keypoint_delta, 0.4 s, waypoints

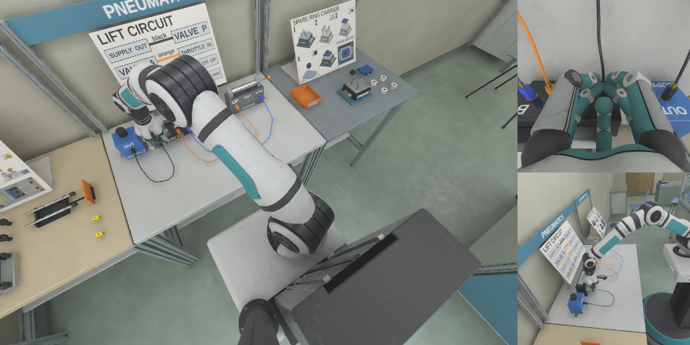R -428 713 555, -6 99 11, -92 -10 38, 19, tips 0 -22 148, 20 -8 148, 9 -2 143, 12 -17 92, -2 -10 143. Base. Camera 773, 0 87 49, 100 0 0

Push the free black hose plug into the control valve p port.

R505500497494500504502500500t500504498i498501499m483496490r499500502l509516490 B500500500
